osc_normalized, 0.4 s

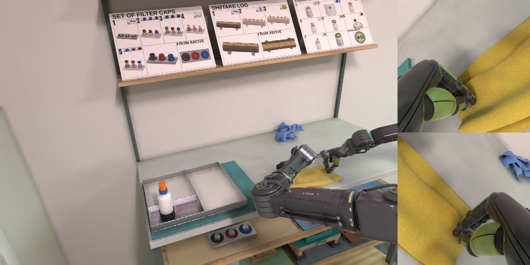R 569 -105 17, 1 0 -100, 98 22 1, 0, tips 15 47 123, 23 50 125, 6 49 124, -10 43 56, -22 42 51. L 570 107 16, 2 0 -100, -100 7 -2, 0, tips 15 -50 124, 25 -48 125, 6 -48 124, -10 -43 56, -22 -42 51. Base. Camera -216 694 699, 88 -23 -41, -28 -95 -9

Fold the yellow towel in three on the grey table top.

[-0.002, 0.000, 0.000, 0.000, 0.000, 0.000, 1.00, 0.000, 0.000, 0.000, 0.000, 0.000, 0.000, 0.000, 0.000, 0.000, 0.000, 0.000, 0.000, 0.000, 0.000, 0.000, -0.002, 0.000, 0.000, 0.000, 0.000, 0.000, 1.00, 0.000, 0.000, 0.000, 0.000, 0.000, 0.000, 0.000, 0.000, 0.000, 0.000, 0.000, 0.000, 0.000, 0.000, 0.000, -0.424, 0.000, 0.000]
